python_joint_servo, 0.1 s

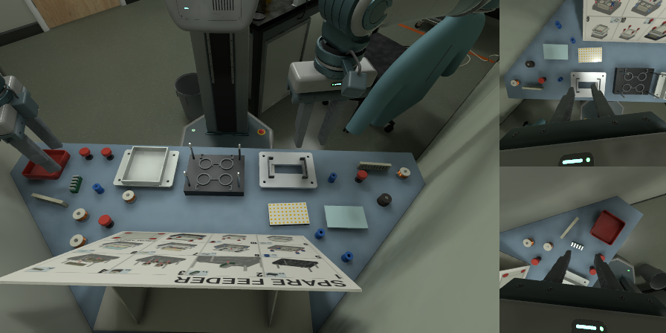R joints 105 52 -109 105 -82 82 -59, 586 -321 110, -1 0 -100, -94 -35 1, 58. L joints 100 47 -90 109 -83 94 -109, 579 252 181, 3 0 -100, 17 -99 0, 41. Torso joints 638. Base. Camera 921 121 578, -56 1 -83, -1 100 2
right.servo_j([1.836, 0.911, -1.899, 1.837, -1.439, 1.423, -1.038])
right.gripper.move(0.058)
left.servo_j([1.749, 0.826, -1.573, 1.898, -1.445, 1.640, -1.894])
left.gripper.move(0.041)
torso.move(0.638)
base.move(0.000, 0.000, 0.000)

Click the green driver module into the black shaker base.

right.servo_j([1.783, 0.878, -1.939, 1.794, -1.485, 1.343, -0.819])
left.servo_j([1.730, 0.964, -1.594, 1.929, -1.495, 1.627, -1.917])
